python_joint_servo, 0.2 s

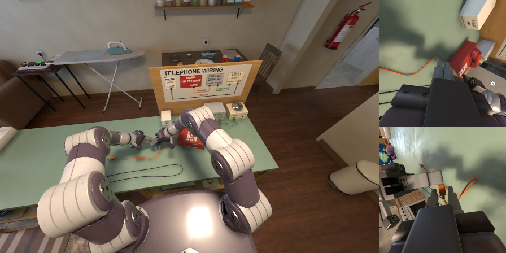R joints -22 43 33 68 76 47 -61, 476 149 99, -4 74 -67, 36 -61 -70, 27. L joints 19 15 72 57 67 49 -41, 509 177 99, 35 -61 -71, 35 -61 71, 7. Torso joints 709. Base. Camera 20 -9 781, 64 -9 -77, -14 -99 0
right.servo_j([-0.385, 0.758, 0.579, 1.192, 1.318, 0.814, -1.060])
right.gripper.move(0.027)
left.servo_j([0.323, 0.264, 1.259, 0.995, 1.164, 0.854, -0.712])
left.gripper.move(0.007)
torso.move(0.709)
base.move(0.000, 0.000, 0.000)

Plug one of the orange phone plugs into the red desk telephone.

right.servo_j([-0.389, 0.767, 0.577, 1.185, 1.321, 0.812, -1.059])
right.gripper.move(0.000)
left.gripper.move(0.000)
